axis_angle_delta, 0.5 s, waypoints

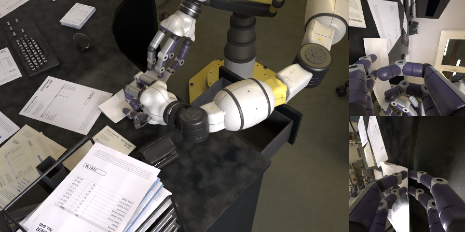R 607 -186 769, 66 -29 -69, -63 27 -72, 0, tips 29 -9 236, 29 16 235, -29 13 235, -29 -11 236. L 792 -227 853, -39 -91 -18, -6 -17 98, 44, tips 29 -41 152, 29 -110 237, -29 -111 236, -29 -34 156. Camera 1645 353 1938, -56 -27 -78, -36 93 -6

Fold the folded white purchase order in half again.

right position: 3.5 -0.8 4.0; rotation: 0.42 0.91 0.00 22.2; thumb: 0.0 1.5 -0.7; index: 0.0 -2.0 -0.8; middle: 0.0 -1.8 -0.8; ring: 0.0 2.1 -0.9
left position: 0.1 0.1 -0.4; rotation: 0.58 -0.59 -0.57 0.2; gripper: 5.0; thumb: 0.0 0.0 0.0; index: 0.0 -0.7 -0.2; middle: 0.0 -0.6 -0.2; ring: 0.0 0.0 0.0
